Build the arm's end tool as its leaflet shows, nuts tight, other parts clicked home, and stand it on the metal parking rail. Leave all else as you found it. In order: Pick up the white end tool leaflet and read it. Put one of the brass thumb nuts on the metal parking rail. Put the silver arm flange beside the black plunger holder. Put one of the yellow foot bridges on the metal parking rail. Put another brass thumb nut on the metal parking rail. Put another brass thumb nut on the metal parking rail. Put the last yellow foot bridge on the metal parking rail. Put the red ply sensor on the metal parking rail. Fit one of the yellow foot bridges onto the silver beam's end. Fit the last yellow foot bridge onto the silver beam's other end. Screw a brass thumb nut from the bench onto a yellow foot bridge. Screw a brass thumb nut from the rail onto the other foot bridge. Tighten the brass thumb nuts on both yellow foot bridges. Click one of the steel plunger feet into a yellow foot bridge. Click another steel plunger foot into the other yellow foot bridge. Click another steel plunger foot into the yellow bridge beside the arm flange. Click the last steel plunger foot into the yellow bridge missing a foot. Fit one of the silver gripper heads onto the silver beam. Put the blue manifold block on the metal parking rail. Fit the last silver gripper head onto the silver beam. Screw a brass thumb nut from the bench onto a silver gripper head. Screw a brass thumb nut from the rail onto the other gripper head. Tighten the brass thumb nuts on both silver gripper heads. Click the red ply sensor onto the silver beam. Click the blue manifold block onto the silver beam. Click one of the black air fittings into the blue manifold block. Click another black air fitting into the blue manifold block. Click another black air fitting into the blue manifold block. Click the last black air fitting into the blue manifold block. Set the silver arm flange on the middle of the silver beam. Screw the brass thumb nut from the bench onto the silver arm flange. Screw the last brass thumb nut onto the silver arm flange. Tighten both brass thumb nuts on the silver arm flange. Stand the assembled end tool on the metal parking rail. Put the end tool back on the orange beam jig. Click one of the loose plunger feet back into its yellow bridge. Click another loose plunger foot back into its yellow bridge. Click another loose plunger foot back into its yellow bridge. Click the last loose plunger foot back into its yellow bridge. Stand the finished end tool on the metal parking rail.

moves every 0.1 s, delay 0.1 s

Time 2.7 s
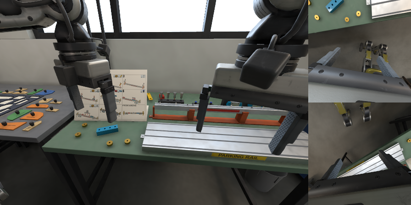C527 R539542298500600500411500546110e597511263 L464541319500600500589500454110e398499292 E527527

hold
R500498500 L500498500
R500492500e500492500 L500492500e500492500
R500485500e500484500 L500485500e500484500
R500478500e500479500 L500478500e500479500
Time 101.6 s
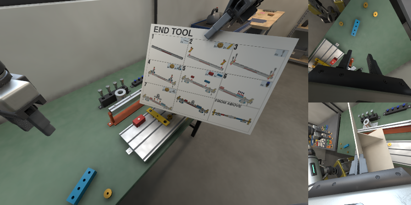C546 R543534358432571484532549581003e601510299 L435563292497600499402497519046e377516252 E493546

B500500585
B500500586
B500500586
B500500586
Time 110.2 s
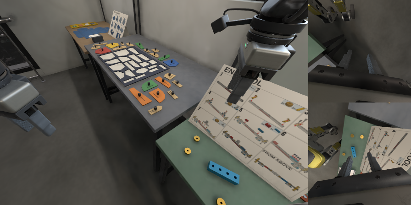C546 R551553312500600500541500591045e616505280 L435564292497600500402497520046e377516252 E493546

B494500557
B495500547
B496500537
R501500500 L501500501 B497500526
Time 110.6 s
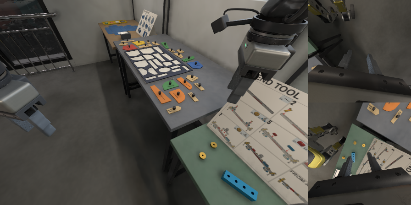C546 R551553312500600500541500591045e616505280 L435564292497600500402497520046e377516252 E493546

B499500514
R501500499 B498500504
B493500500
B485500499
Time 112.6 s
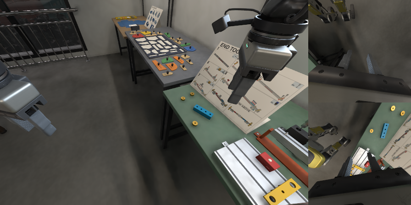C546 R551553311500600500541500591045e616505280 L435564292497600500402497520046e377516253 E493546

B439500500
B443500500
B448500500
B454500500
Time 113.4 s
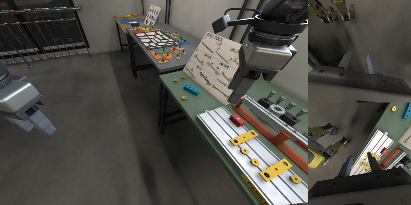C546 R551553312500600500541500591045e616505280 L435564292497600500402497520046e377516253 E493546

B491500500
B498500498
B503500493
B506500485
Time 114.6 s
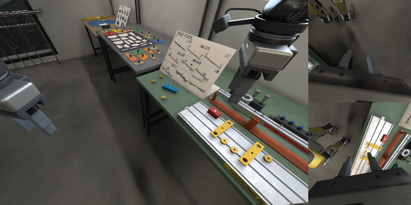C546 R552553312500600500541500591045e617505279 L435564292497600500402497520046e378516257 E493546

L501500500 B528498427
B530498424
R500500501500501500500 B532498421
L500500501 B532497418
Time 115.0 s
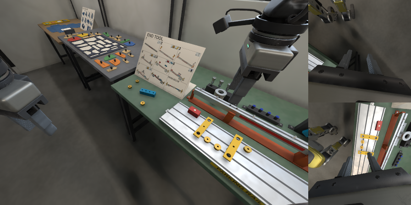C546 R552553311500600500542500591045e618505278 L435564292497600499402497520046e378516259 E493546

B533497416
R501500499 B533497415
B533498415
B533498416
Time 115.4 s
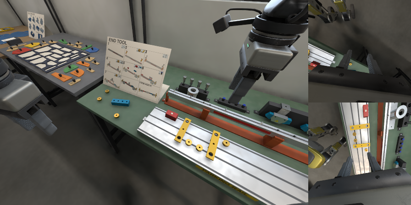C546 R552553311500600500542500591045e616505280 L435564292497600499402497520046e377516253 E493546

B532498418
B531497420
B530497422
B529498426
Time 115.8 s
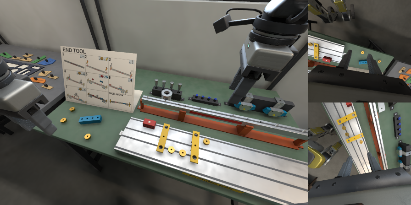C546 R552553311500600500542500591045e616505279 L435564292497600499402497520046e377516253 E493546

B528499430
B526499435
R500500500 B523499440
B521499447
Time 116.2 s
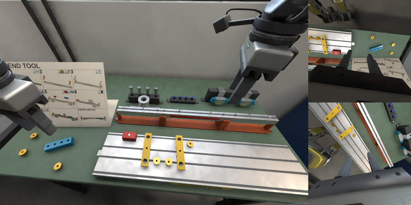C546 R552553311500600500542500591045e616505280 L435564292497600499402497520046e377516253 E493546

R500500500 B519499453
L499500499 B516499460
B513499467
B510500474
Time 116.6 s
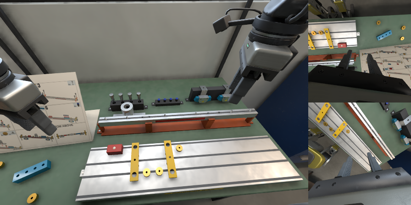C546 R552553311500600500542500591045e616505280 L435564292497600499402497520046e377516253 E493546

R499500499500499500500 B507500482
R499500500 L499500499 B503500490
hold
hold
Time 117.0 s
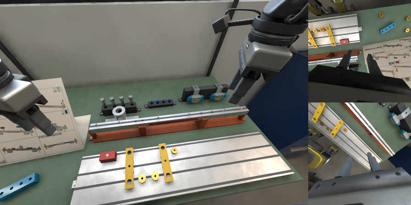C546 R551553311500600500542500591045e616505280 L435564292497600499402497520046e377516252 E493546

L500500500
hold
hold
hold
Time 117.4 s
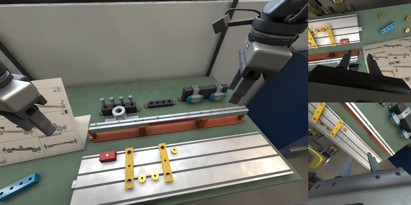C546 R551553311500600500542500591045e616505280 L435564292497600500402497520046e377516253 E493546

hold
B507500503
B518500508
B524500511
B519500508
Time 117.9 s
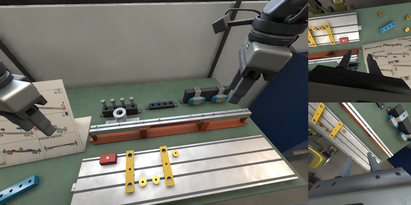C545 R551553312500600500541500591045e616505278 L435564292497600500402497520046e377516252 E493546

hold
hold
hold
hold
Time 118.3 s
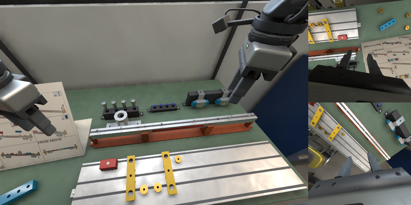C546 R551553312500600500541500591045e616505281 L435564292497600500402497520046e377516253 E493546

hold
hold
hold
R496507497500503500505
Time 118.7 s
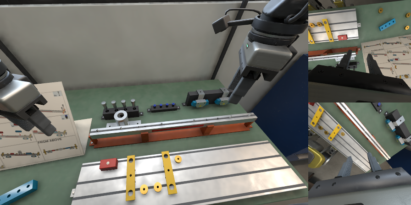C546 R551553311500600500542500591045e616505280 L435564292497600500402497520046e377516253 E493546

R490516493500508500500
R482528487500514500500
R475538482500519500497
R470545479500523500500e479493524
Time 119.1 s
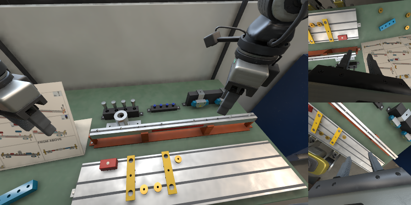C546 R546562308500600500555500584050e615505282 L435564292497600499402497520046e377516253 E493546

R468548477500525500500e471492530
R468548476500525500500e463495535
R468548477500525501500e456500538
R468549477500525501500
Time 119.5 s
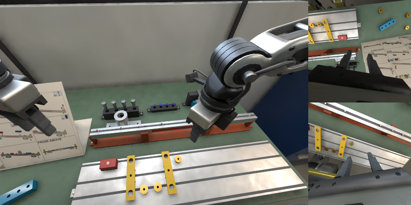C546 R533582298501600500581499559047e602503295 L435564292497600499402497520046e377516253 E493546

R468549477500525501500
R469547478500524501500
R471542480500522501500
R478532484500517500500
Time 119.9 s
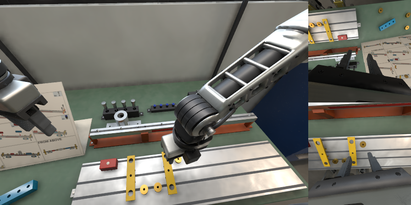C546 R520603288500600499596500527047e579509311 L435564292497600499402497520046e377516253 E493546

R486521490501511500500
R493510496501506501500
hold
hold
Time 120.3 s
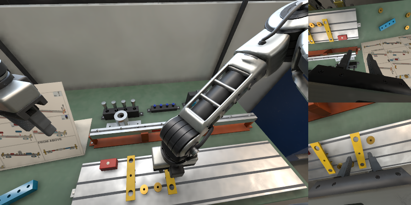C546 R514611284500600500599500513047e567519317 L435564292497600499402497520046e377516253 E493546

R500503500e497499500
R500507500
R500511501
R500513501
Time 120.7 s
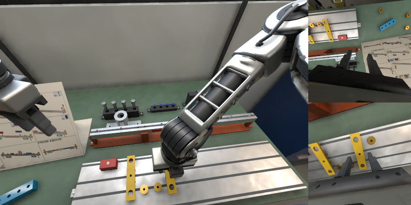C546 R514613284500600500599500513047e566519317 L435564292497600499402497520046e377516253 E493546

R500513501
R500510500500501500500
R500506500
R500503500
